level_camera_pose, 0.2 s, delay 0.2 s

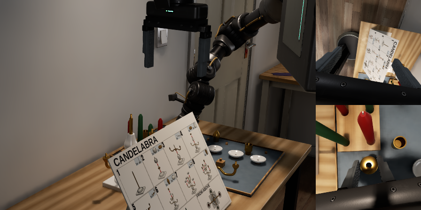R 75 626 1536, -41 90 15, 34 0 94, 37. L 38 199 872, 0 100 0, -83 1 55, 110. Camera 1507, 1 31 95, 100 -3 0
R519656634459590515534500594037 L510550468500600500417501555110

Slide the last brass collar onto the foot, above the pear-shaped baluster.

R510632619459590514534500594025
